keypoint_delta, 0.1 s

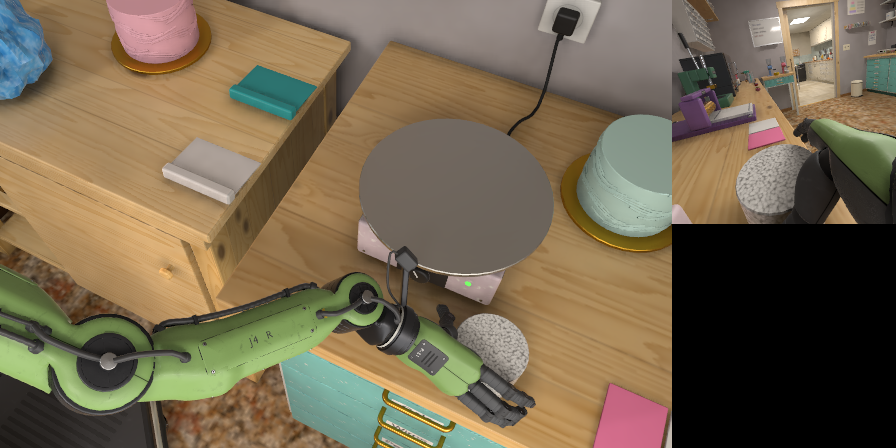R 203 774 297, 64 70 31, 53 -11 -84, 96, tips 15 -36 106, 21 130 107, 4 131 108, -13 131 104. Camera 827, 0 84 55, 100 0 0

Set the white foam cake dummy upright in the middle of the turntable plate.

R500498500499500500499500500t500500500i500500500m500500500r500501500
